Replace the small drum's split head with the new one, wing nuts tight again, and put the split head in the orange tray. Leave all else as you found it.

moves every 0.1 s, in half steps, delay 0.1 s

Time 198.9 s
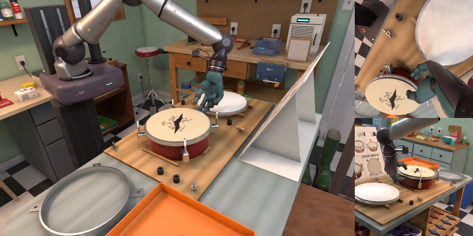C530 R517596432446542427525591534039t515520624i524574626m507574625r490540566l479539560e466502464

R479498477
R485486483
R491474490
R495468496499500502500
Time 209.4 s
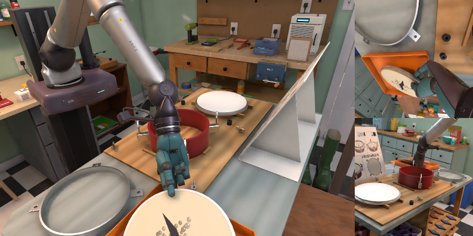C530 R495598336515524404496597524000t512544620i519558624m504557623r490543556l478542551e445495419

R482504486547500506500t500500499i501500499m501502500
R483504484547500506500t500498500i500501500m501502500
R487504484547498506500t501483503i501515501m501513501r500498504l500499503
R491508485548498504500t502476504i503521501m501514501
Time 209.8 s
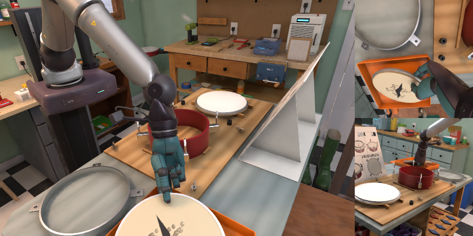C530 R492600334513548413492588547005t512541620i519561624m504560624r490543556l478542551e433497405

R495510485550500505500t503481503i503519500m501511501r500498507l501498506
R497512486549500507500t502487501i504518498m501508500l500499503
R499514487547500506500t501490500i504511499m501509500l500500503
R501516487547500506500i502501500m501508500r500500502l500500502
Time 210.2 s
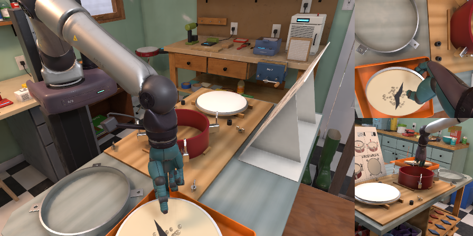C530 R491603332511570430489571570047t514518624i522585625m506575625r490541562l478540556e428506394

R499516491543500505500t500493500i501497501m501508500r500500502
R499516497539500505500i500496501m500506500r500500502
R497514507533500505500t501495501i500500501l501500501
R497514518526500504500
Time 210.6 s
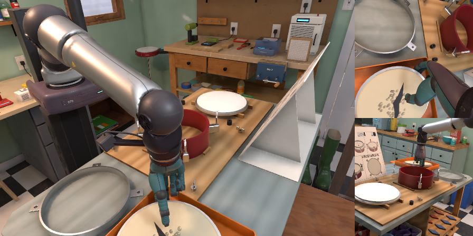C530 R491606331508586450487550585062t514509624i524587625m507586625r490541565l478540558e430520387

R496504522520500504500l500500501
R496488522
R496468520t500503500i500499500m500498500
R495450517t500511500i499495500m500494500r500500498l501500499
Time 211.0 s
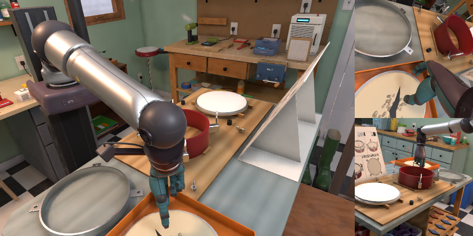C530 R491608334506592462486539591067t515506625i524587626m506588625r490541566l478540559e432526386

R494432515498500499500t500504500i500498500m500497500r500499500l501499500
R495412513496500499500t500515499i499492500m500492499r500500498l501500499
R495398513494500498500t500495500i500501500m500502500r500500501l500500501
R494390515494500500500r500500501l500500501
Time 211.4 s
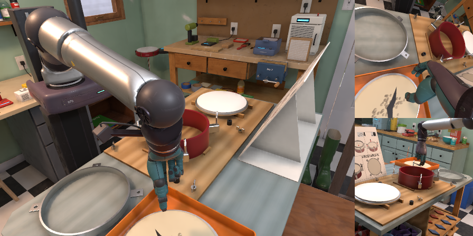C530 R490598336506592462486539591054t515514625i523583626m506583625r490540565l479539559e430519388

R495392513494500500500t500491500i501503500m500504501
R496400509494500500500
R497418507
R498440506
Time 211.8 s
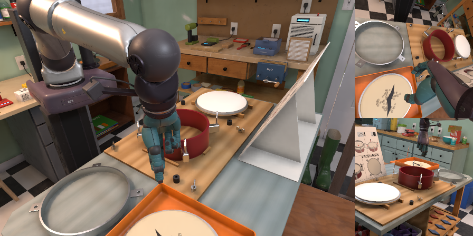C530 R490580338507591458486542589061t515509625i524585626m506585626r490540566l479539559e427509392

R497462503498500499500t500501500
hold
R497492501
hold
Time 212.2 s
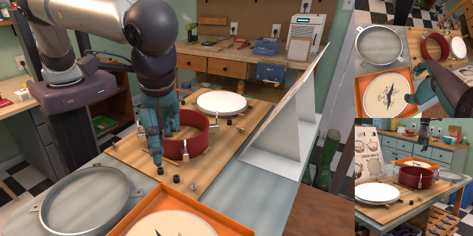C530 R490572339507590457486544589060t515509625i524584626m506585626r490540566l479539559e427505393

hold
hold
hold
R499500504
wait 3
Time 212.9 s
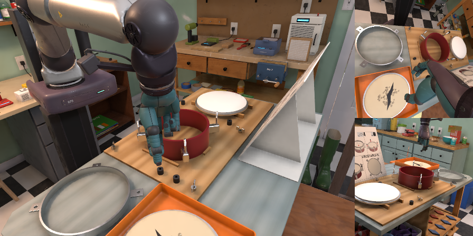C530 R490572339507590457486544589060t515510625i524584626m506585626r490540566l479539559e427505394

hold
B497503500
B488512500
B476523500
B468530500
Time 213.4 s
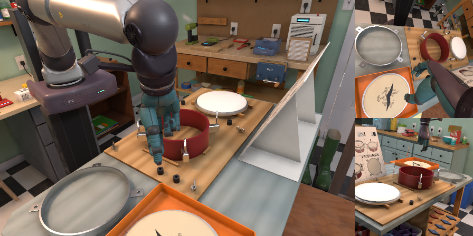C530 R490573340507590457486543589060t515510625i524584626m506585626r490540566l479539559e427505396

B468531500
B474525500
B485514500
hold
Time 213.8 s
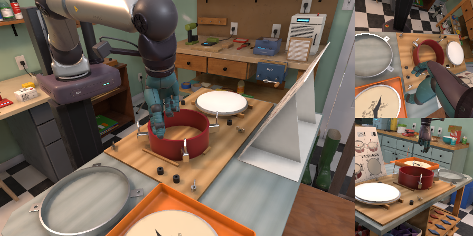C530 R490571360507590456486544589060t515510625i524584626m506585626r490540566l479539559e427505414

hold
hold
hold
hold
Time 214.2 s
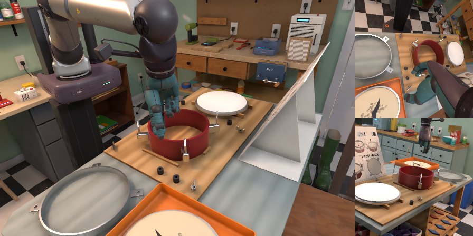C530 R490573360507590457486544589060t515510625i524584626m506585626r490540566l479539559e427506415

hold
hold
R499500504m500499500
R502500522498496499500
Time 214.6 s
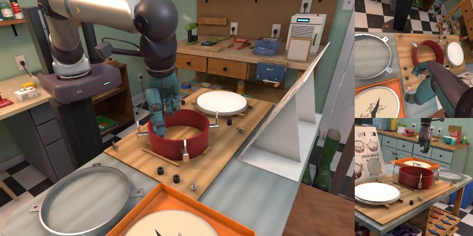C530 R490572360507590457486544589060t515510625i524584626m506585626r490540566l479539559e427505415

R507500548498492499500
R511504584496484499500t500507499i499497499m500497499r500500499l500500499
R516508616495478496500t500502500i500498500m500498500r500500501l500500501
R520510637493474495500t500510499i499495500m500494499r500500499l500500499
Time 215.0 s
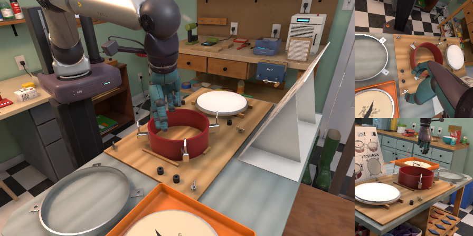C530 R492573369510589456482545587055t515513624i524583625m506583625r490540565l479539559e425501418

R524510645493472495500t500499500i500499500m500499500r500500501l500500501
R526510644495472496500
R527508642495472496500
R525506642495474496500
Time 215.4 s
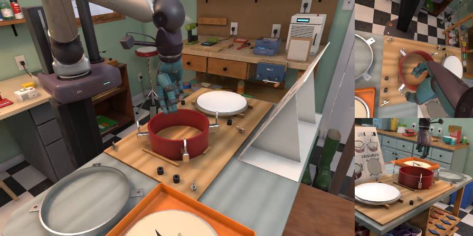C530 R496575393520587455469549581052t515514624i523581625m506581625r490540566l478539560e421489426

R524504643494472498500t500501500i500499500
R522506643494474498500t500507500i500497500m500497500r500500499l500500499
R521510642495472496500t500501500i500499500m500500501
R521512640493472495500t500509499i500495500m500495499
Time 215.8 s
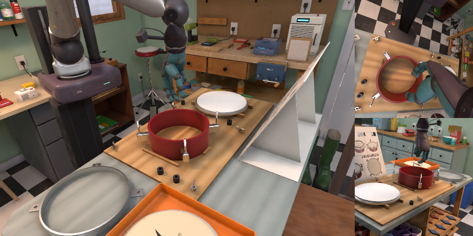C530 R501576416528585455458553574048t515516624i524579625m506580625r490540566l478539560e422483435

R519510639493472495500t500499500i500500501m500499500
R521508640493472495500i500499500r500500501
R522508638495474496500m500500501
R524508639495472496500t500499500
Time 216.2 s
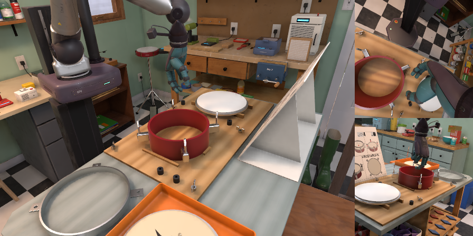C530 R505578440537582457448557564046t515517624i524578626m506578625r490540566l478539559e424479443

R525512637495472496500
R528520634493472497500t500506500i500497500m500497499r500500499
R529530626494474498500t500501500i501500500m500499499
R531538611494480498500i500499500
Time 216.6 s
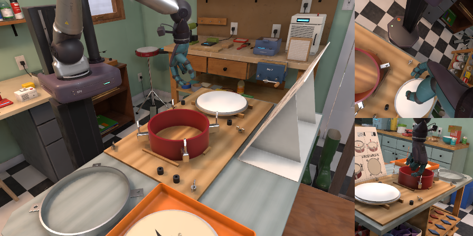C530 R510580463545580461440560553042t515519624i524576625m506576625r490540566l478539559e430479449

R529544594497486497500m500501500
R529552578r500500501
R530558566
R530562555
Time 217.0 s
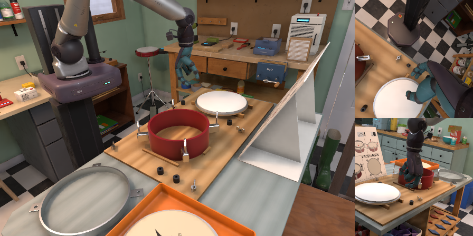C530 R515588478549579462437562547044t515518624i524576625m506577625r490540566l478539559e441483454

R530564544
R523554533
R516542526
R507524516
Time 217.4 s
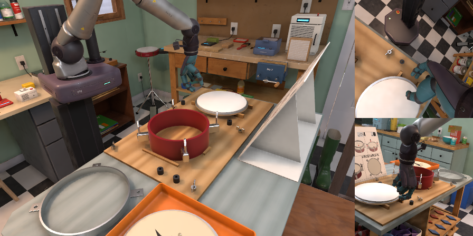C530 R520598486549579463437562547044t515518624i524576625m506577625r490540566l478539559e451490458

hold
hold
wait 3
R496496499
hold
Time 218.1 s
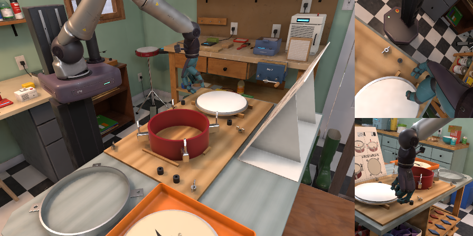C530 R521601487549579463437562547044t515518624i524576625m506577625r490540566l478539559e453493459

hold
R498498499
R498498499
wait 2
R498512499502500501500
R499526497503500503500
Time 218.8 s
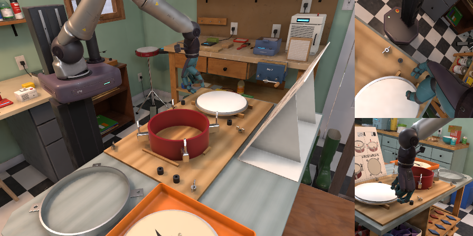C530 R521600487549579463437562547044t515518624i524576625m506577625r490540566l478539559e453492459

R502540494
R506542491503500503500
R511534489503500503500
R514522486
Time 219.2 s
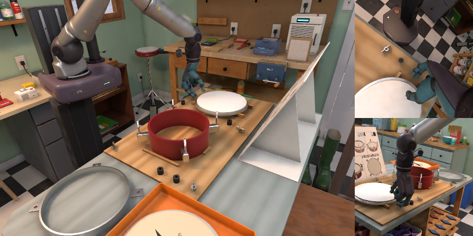C530 R522606486548580464436560548044t515518624i524576625m506577625r490540566l478539559e456496458

R520510482
R522504483
R525502480
R523500481t500506500i500495500m500495500
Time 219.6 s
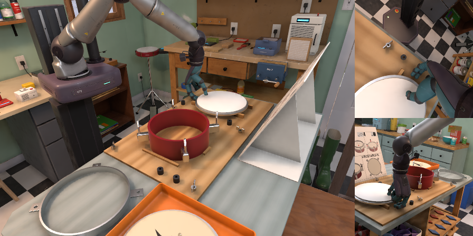C530 R525609484547581465435558548044t515518624i523576625m506576625r490540566l478539559e458500456

R513498488497500497500t500512500i500489500m500489500
R499494497494500493500i500489500m500489500
R492490503491500485500t500510500i500503500m500489500
R491490505486500481500t500500499i500499500m500501501
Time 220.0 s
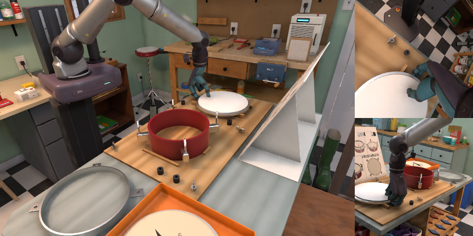C530 R528609482548580464435560548028t515525625i524568626m506568625r490540566l478539559e459501456

R494494504483500478500t502517494i499490497m500494497r500500498l501500499
R494496504480500475500t504533486i498479494m499485492r500500497l501500497
R494494504478500470500t506542478i497476491m499479489
R492492503475500466500t505537480r500500497l501500497
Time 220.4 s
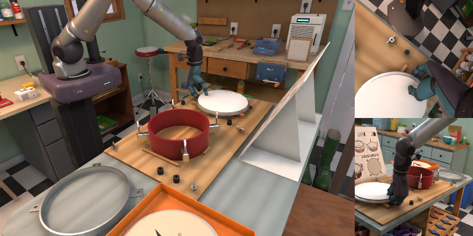C530 R528607482557571457443571542015t516534622i524564624m506563624r490540565l479539558e457495462

R492486503475500466500t505536480i497477491m499482491r500500497
R495480502476500469500t504526487i498483494m499488495r500500498
R495474502479498472500t502507498i499496499m500499500r500500501l500500501
R495468502480498475500t500498501i499503501m501504502
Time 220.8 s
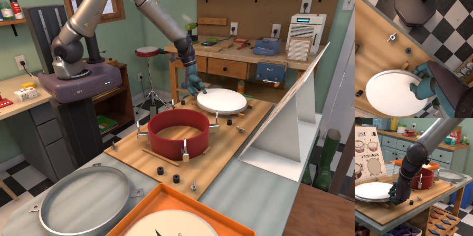C530 R528605482569551448460586530001t515541620i525558623m505555621r491540561l479539555e454489475

R493466501479500472500t500496500i500506501m501506501
R493462501477500471500t500494500i500507501m501507501r500500501
R493466501477500471500t500495501
R494470504481500473500t500496504i500500502m500500503r499500503l500500503
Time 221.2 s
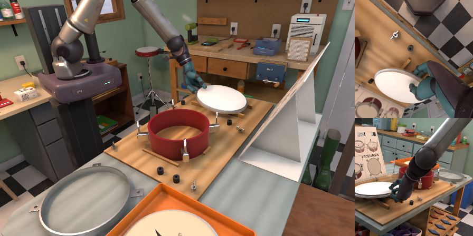C530 R527599482576532443474595519010t515537621i524564624m506561623r491540563l479539556e450485486

R494484504i500499501m500499502
R494498504493500491500t500500502i500498501m500498502
R493510501497500497500t500504500i500495500m500495500l500500501
R494514500t500505500
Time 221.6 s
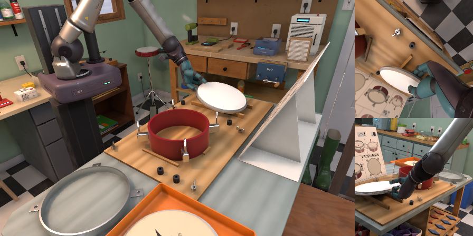C530 R527595483579518441485598511015t515533624i524564625m506562625r490540566l479539559e448485493

Rt500505500i500495500m500494500
Rt500504500i500495500m500494500
Rt500504500i500495500m500494500
Rt500504500i500494500m500494499
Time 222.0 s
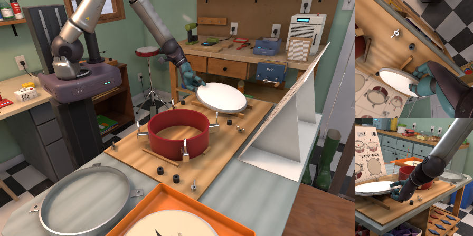C530 R526597483579518441486598510004t515539624i524558626m507556626r490540566l478539559e449486494

Rt500500499m500499499
Rt502519492i498492496m499491495r500501499l501500499
Rt505537480i495484491m498484490r500500497l501500497
R498494499t508547469i494479488m497478486
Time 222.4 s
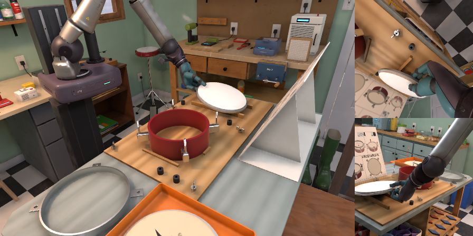C530 R526597483579518441486598510000t515539624i524554626m507553625r490540566l479539559e449486494

R497470501t508545470r500500497l501500497
R496442500m498478486r500500497l501501497
R496410500i495481490
R496394499r500500497l500500498
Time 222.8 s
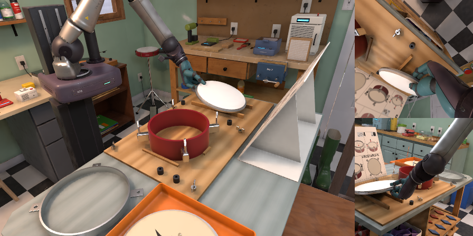C530 R527593483579518441486598510000t515541624i524552624m507553625r490540562l479539555e447484493

R498390499r500501497l500500498
R498400499
R498422499
R498446499r500501498l500501499
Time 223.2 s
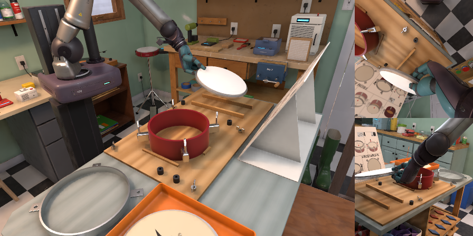C530 R526576483579518441486598511000t515541624i524552624m506553625r490540559l479540553e436476488

R498468499
R498484499
Ri495482491r500501499l500501499
hold
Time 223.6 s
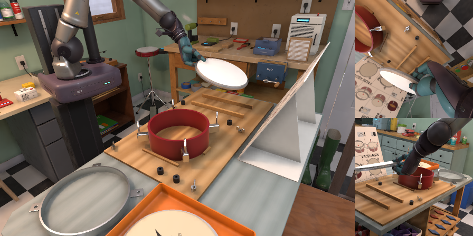C530 R526570483579518441486598511000t515541624i524552624m506553625r490541557l478541552e432473487

hold
R493496484499514497500i496480490r500501499
R490494470501526498500
R487494456500538500500
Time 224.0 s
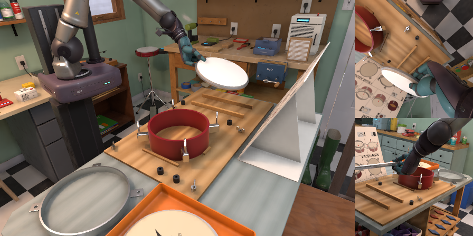C530 R526569482578518440486598511000t515541624i523553624m506553625r490542556l478542551e432473487

R486494449500544500500
R487494445500546500500
R486492445498548499500
R486494445498548499500
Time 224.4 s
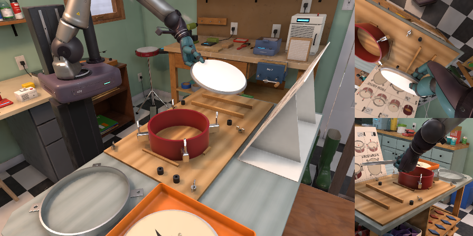C530 R524569474562518424489598514000t515541624i523553624m506553625r490543556l478542551e435475487

R488494444498548499500
R488494444500546500500
R489492442501546498500
R489490442501548498500
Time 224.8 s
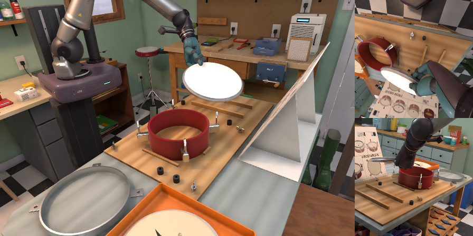C530 R522568464539517410493598516000t515541624i523553624m506553625r490543556l478542551e440478487

R490490440498548499500
R489492442498548499500
R490494440498546499500
R489494442500546500500
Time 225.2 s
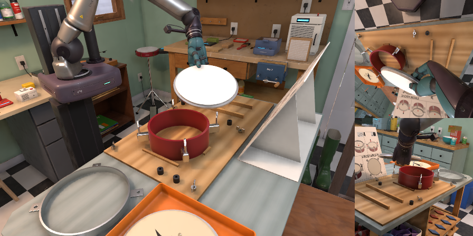C530 R519567454513517402498598517000t515541624i523553624m506553625r490543556l478542551e445481485

R487494441500546500500
R487494441500548500500
R487492441498548499500
R488492439498548499500t507544471i496481491
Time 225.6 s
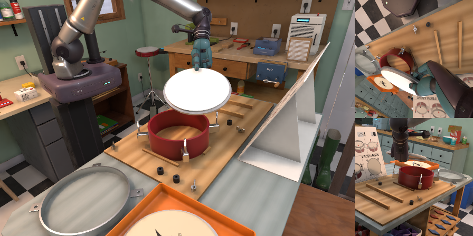C530 R517566444486518403502598517000t515541624i523553624m506553625r490543556l478542551e450486482

R486494438498546499500
R486496438500546500500
R487500441500546500500
R487508447500542500500
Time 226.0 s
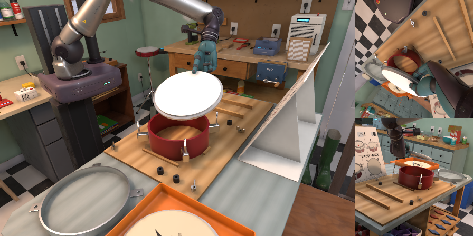C530 R514565434461517410507598516000t514541624i522553625m506552625r490543556l478542551e456491477

R488520454500534500500
R487536467498522499500
R490546477
R492548488
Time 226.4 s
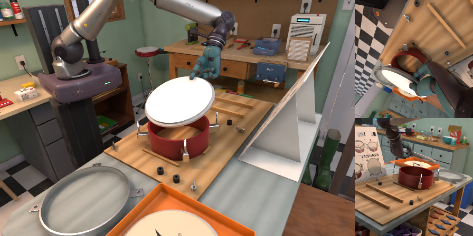C530 R512568426442517420510598514000t514541624i522553625m506552625r490543556l478542551e461498472

R493542495500500500500
R494526498t506544471i497480490
hold
hold
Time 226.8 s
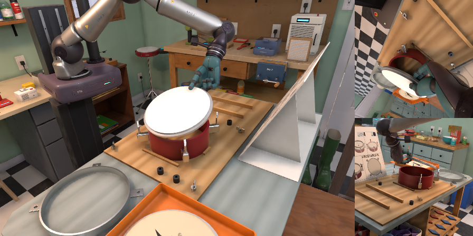C530 R511575424441517421510599514000t514541624i522553625m506552625r490543556l478542551e463501471

Rt506545470i496482490
hold
hold
R496510500
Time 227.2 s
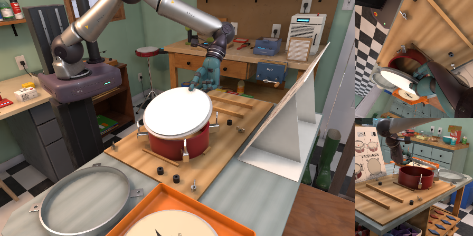C530 R511576424441517421510598514000t514541624i524552624m506553625r490543556l478542551e463501471

R493522501
R492534503
R492536503
R493536501497500501500
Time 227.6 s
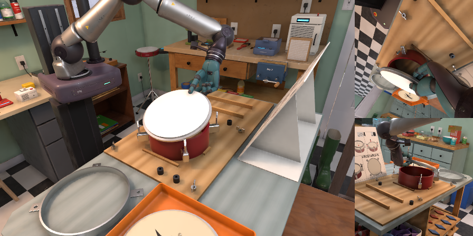C530 R511579425441517421510599514000t514541624i524552624m506553625r490543556l478542551e464502471

R493534501496500505500
R496532505491500507500
R500530506490500509500
R503526510491500507500
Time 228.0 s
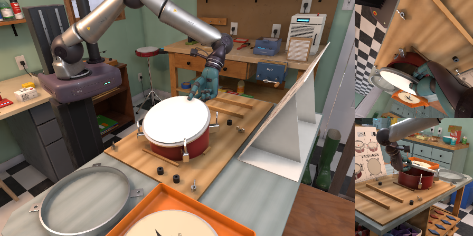C530 R510585425441514421508599512000t514541624i524552624m506553625r490543556l478542551e466505472

R506520513494500504500
R509514516i496483492
R509508516501500498500t504536480i497487494m499483490
R506500511513500490500t501513495i500495498m500494497
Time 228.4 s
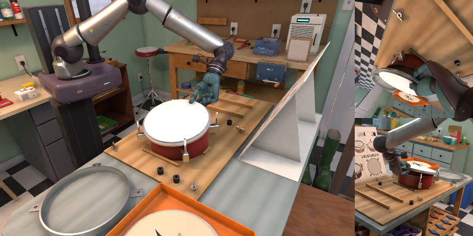C530 R512589427440509420505600507000t514541624i523553624m506553625r490543556l478542551e469510474

R500490504525500482500t500499500i501501500m500501500
R497482501534500475500t500497500i500502500m500503500
R496482500538500470500t500500499i499499500m499500500
R496484499539500468500t500499500i500500499m500502500
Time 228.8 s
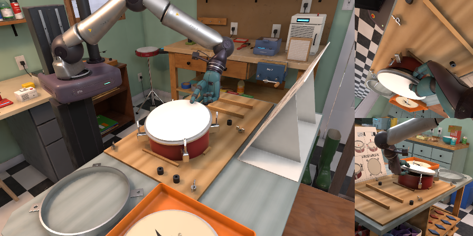C530 R512589428442521422513598517002t514538624i524556625m506554625r490543556l478542551e466506471

R497490501538500470500t500496500i500504499m500507500r500500501l500500501
R499496504535500473500t501483500i501518499m500518500r500500503l500499504
R501504507530500478500t501492500i500510500m500506500r500499503l500499503
R502512505521500485500t501487500i500518500m500511500r500498507l501498505
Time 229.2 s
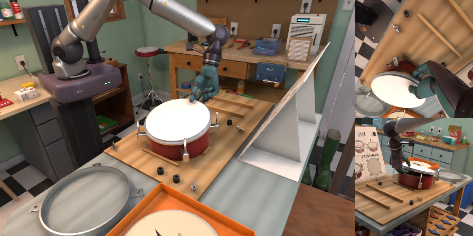C530 R513589428447547429528588538016t514531624i525563625m506562625r490543557l478541552e459497464

R502522505513500490500t500496500i499506501m501506500l500500503
R501528503t500495500i499503501m501509500r500500504l500500503
R500532504m501506499r500500502l500500502
R504526510i500498500r500500502
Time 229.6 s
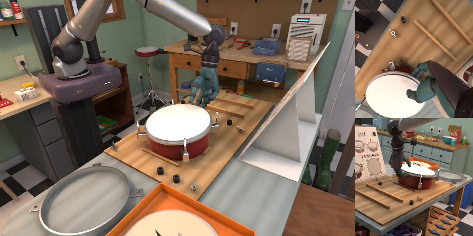C530 R514592429451557434534582546039t515521624i524576625m506574626r490541564l478540557e457496460

R510518517m500500499
R516506524m500498501l501500501
R517498526
R513496520
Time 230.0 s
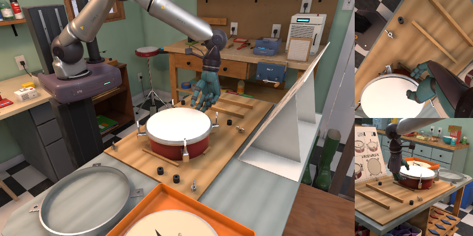C530 R516596432451557434534582546041t515520624i524575626m507576625r490541566l478540559e459498461

Rl500499501
hold
hold
hold
